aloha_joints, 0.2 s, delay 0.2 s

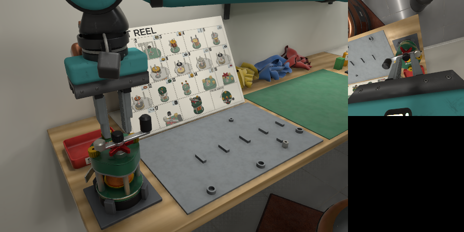R joints -25 20 70 0 89 69, 784 336 178, 0 0 -100, 69 72 0, 25. Camera 579 667 409, 26 -83 -49, -96 -29 -2
[-0.435, 0.345, 1.230, 0.000, 1.558, 1.197, 0.22]

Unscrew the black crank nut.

[-0.436, 0.347, 1.229, -0.005, 1.559, 2.174, 0.22]
